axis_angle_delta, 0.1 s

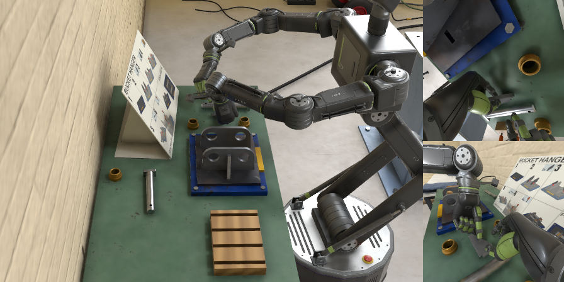R 554 -93 922, -25 55 -79, 79 59 17, 14, tips 15 26 124, 15 68 125, 7 44 75, -10 40 66, -21 39 60. L 533 -42 888, -17 -83 -53, 23 -56 80, 0, tips 17 -36 124, 17 -57 125, 6 -45 63, -10 -43 56, -22 -42 51. Base. Camera 885 1622 2072, -15 -78 -61, -99 16 3

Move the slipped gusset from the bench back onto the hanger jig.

right position: 1.0 -0.6 0.0; gripper: 1.4; thumb: 0.0 0.0 0.1; index: 0.0 0.0 0.0; middle: 0.0 0.0 0.0; ring: 0.0 0.0 0.0; little: 0.0 0.0 0.0
left position: 0.0 0.0 1.4; rotation: 0.59 -0.41 -0.70 0.3; gripper: 0.0; thumb: 0.0 -1.3 -0.4; index: 0.2 1.4 -0.6; middle: 0.0 0.0 0.1; ring: 0.0 0.0 0.0; little: 0.0 0.0 0.0
base: 0.0 0.0 0.0
